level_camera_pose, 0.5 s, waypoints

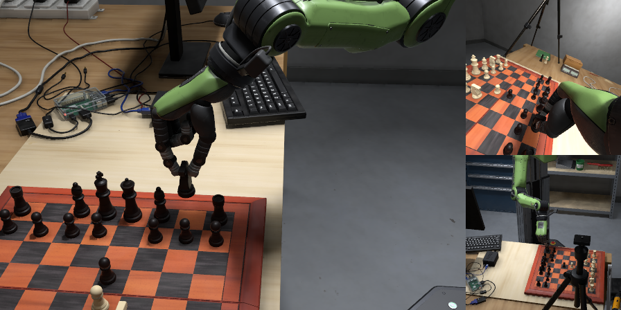R -73 394 550, -3 98 -20, -99 0 16, 1, tips 15 35 124, 16 57 125, 7 45 63, -10 42 56. Camera 1291, -1 56 83, 100 2 0
R482598388497598480401500516001t500500500i500500500m500500500r500500500

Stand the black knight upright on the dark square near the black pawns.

R470598371499598480400500502000t501509497i502491497m500499501
